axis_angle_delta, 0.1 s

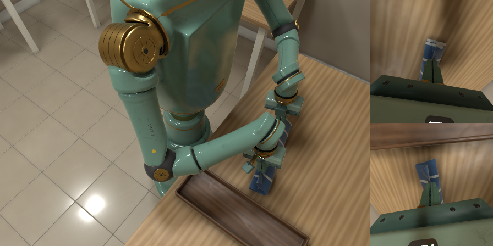R 391 -107 70, 18 3 -98, -97 -17 -19, 2. L 356 92 70, 18 3 -98, 97 16 19, 2. Base. Camera 407 -533 878, -33 43 -84, 80 60 0

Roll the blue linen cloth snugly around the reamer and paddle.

right position: -1.2 -0.2 -0.8; rotation: 0.32 -0.95 0.00 1.6; gripper: 0.3
left position: -1.2 -0.2 -0.8; rotation: 0.19 -0.98 0.00 1.1; gripper: 0.3
base: 0.0 0.0 0.0
